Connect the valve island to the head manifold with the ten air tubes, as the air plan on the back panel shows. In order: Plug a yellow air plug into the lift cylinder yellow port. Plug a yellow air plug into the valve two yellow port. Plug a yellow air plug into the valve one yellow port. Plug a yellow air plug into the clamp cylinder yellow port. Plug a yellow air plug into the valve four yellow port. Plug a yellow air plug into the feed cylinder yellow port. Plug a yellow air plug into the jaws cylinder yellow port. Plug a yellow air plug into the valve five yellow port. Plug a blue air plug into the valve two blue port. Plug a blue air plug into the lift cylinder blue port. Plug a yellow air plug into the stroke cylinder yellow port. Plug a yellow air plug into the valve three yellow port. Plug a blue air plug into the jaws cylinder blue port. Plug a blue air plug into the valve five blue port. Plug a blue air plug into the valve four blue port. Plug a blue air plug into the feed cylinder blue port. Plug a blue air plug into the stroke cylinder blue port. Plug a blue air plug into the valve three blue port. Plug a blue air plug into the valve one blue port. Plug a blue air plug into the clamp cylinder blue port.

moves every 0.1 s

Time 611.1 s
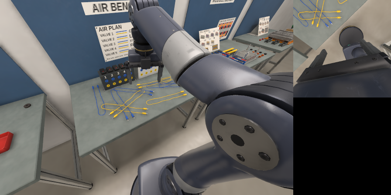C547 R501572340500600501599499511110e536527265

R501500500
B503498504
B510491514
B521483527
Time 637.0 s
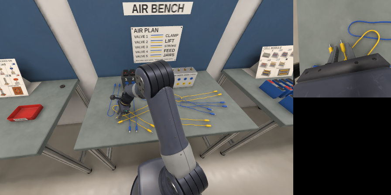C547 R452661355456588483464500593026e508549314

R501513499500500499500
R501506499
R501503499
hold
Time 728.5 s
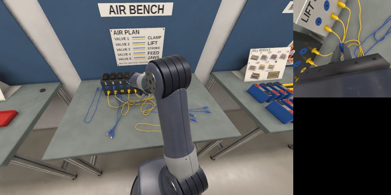C547 R503640393527586543584500446012e516541307

R511494526500466500500
R510495526501469500500
R508498524501474500500
R507500522500478500500
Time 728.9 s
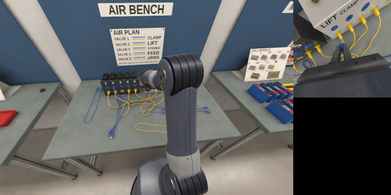C547 R507639404506586551599500489012e523541309

R504502518500483500500
R502503514500488500500
R501503510500492500500
R501502506500495500500
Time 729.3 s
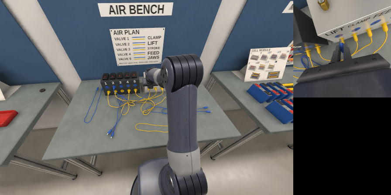C547 R508640411496586550600500508012e526543313

R501501503500497500500
R500500501
hold
R500499499
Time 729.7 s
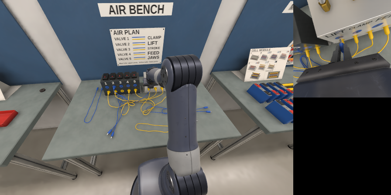C547 R508641412495586550599500511012e526544315

hold
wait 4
R501498501
R500498503
hold
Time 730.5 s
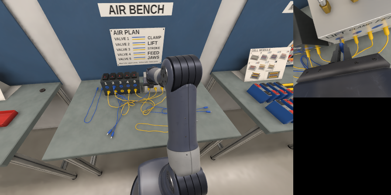C547 R508640413495586550599500511012e526544315

R500499500
R500499502
R500499505
R500499507
